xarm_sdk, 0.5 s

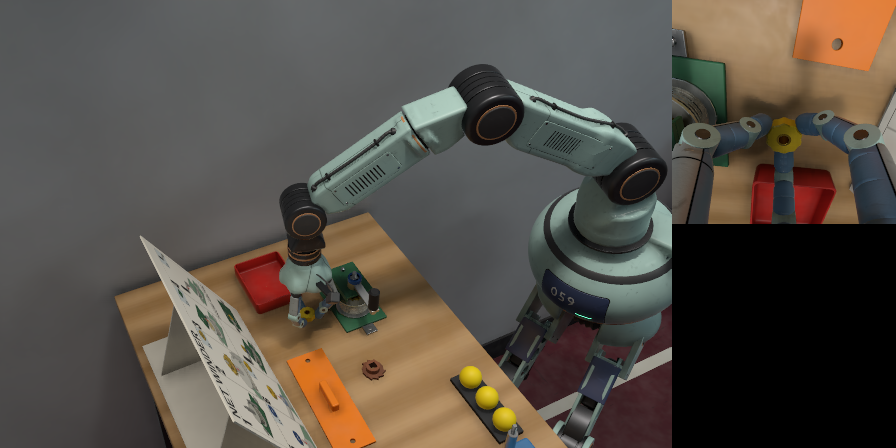R 486 -344 43, 1 1 -100, 71 -71 0, 24, tips 0 -20 146, 17 10 146, -17 10 146. Base. Camera 1207 342 1118, -58 -49 -65, -65 76 0
arm.set_servo_cartesian([485.8, -344.1, 42.5, -179.9, -0.5, 45.0])
arm.set_gripper_position(143)
arm.move_thumb(0.0, -20.0, 145.9)
arm.move_index(17.5, 9.7, 146.0)
arm.move_middle(-17.2, 9.7, 146.1)
base.move(0.0, 0.0, 0.0)

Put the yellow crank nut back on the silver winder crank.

arm.set_servo_cartesian([475.9, -341.4, 104.3, -180.1, -0.5, 102.8])
arm.set_gripper_position(56)
arm.move_thumb(0.0, -9.7, 141.6)
arm.move_index(4.1, 2.1, 139.4)
arm.move_middle(-3.7, 2.0, 139.5)
